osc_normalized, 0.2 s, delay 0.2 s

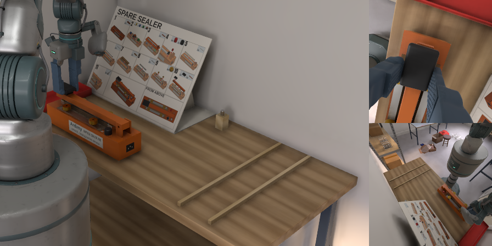R 413 432 118, 0 0 -100, 99 13 0, 39. Base. Camera -418 -1043 895, 58 67 -47, 77 -64 4

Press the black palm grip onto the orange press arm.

[0.000, 0.000, -0.013, 0.000, 0.000, 0.000, 0.35, 0.000, 0.000, 0.000]
